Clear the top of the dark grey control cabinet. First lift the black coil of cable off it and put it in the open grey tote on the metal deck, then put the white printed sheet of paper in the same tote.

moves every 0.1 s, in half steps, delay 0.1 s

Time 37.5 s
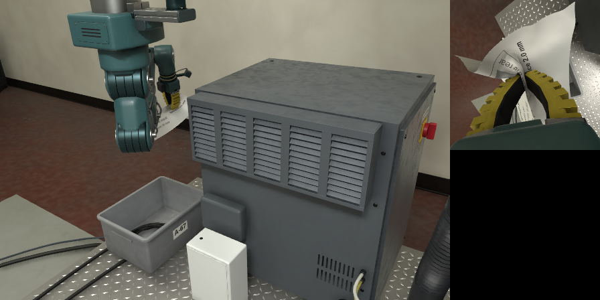C526 R436634614498596526568521429003e425612530

R462582455501488499500
R463588454500488500500
R468596455500488500500
R475598462500488500500
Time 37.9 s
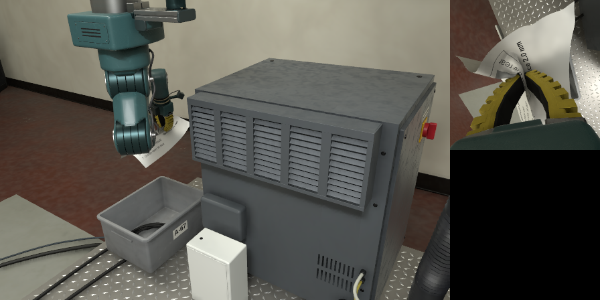C526 R428653604496596527574521436003e425620515

R480600466500490500500
R483600471500490500500e508536458
R487600475501492501500
R491600484501494501500
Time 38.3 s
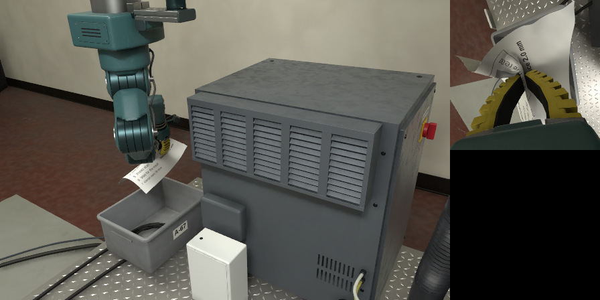C526 R424673597495596526579520442003e426625508

R492602488
R495602493501498499500
R497604497
R499604499
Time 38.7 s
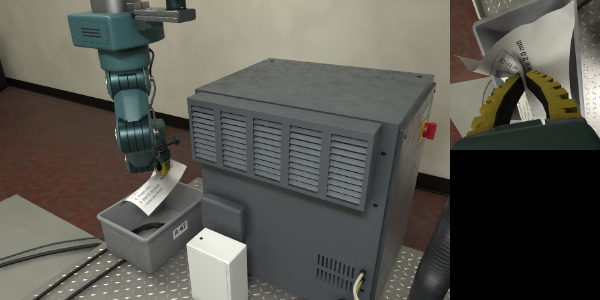C526 R422699594494596526581520445003e427632506

R499606501501500501500
R499606501
R500606503
R503608500
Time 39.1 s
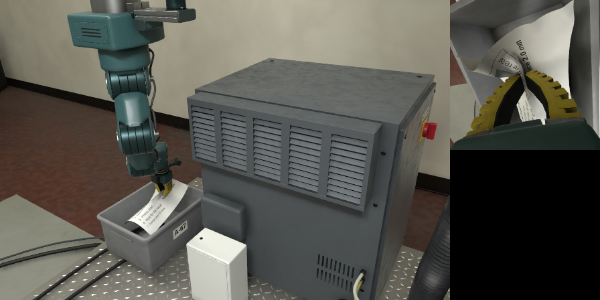C526 R422720594494596526581520445003e426636510

R504606498
R503600497
R499590499
R497572500e482498575
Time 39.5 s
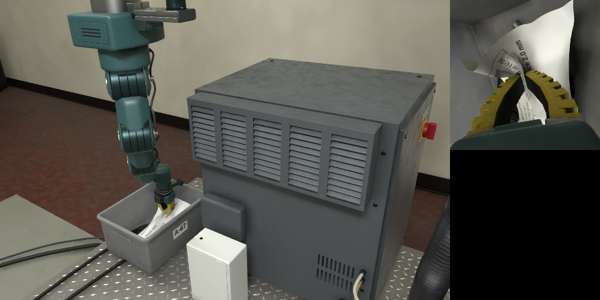C526 R422746593494596526581520445003e422640525

R497552503e482490575
R500526503e488492546
hold
hold
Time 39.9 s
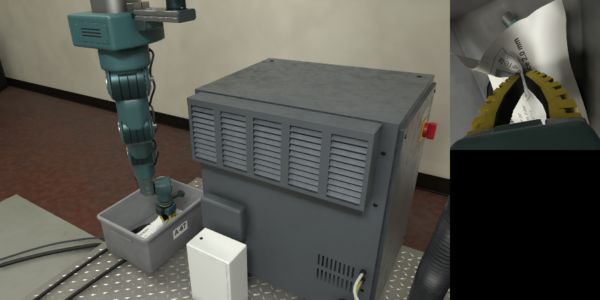C526 R421756594494596527581521445003e420639535

R500502497
hold
hold
hold
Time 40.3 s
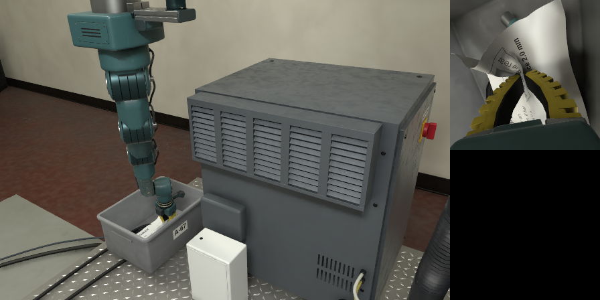C526 R421756594494596527581521445003e420639536

hold
R500500500500500500540
R500500500500500500540
R500500500500500500540
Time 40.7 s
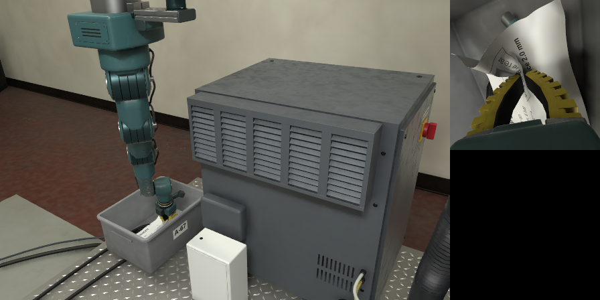C526 R422756594494596527581521445010e420639535

R500500500500500500540
R500500500500500500540
hold
hold
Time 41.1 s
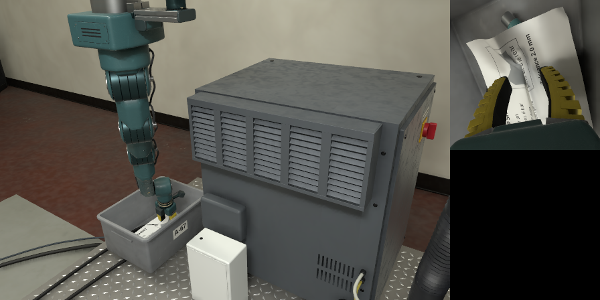C526 R422756593494596527581520445064e420639535

hold
R499488501
R497464503
R499438499
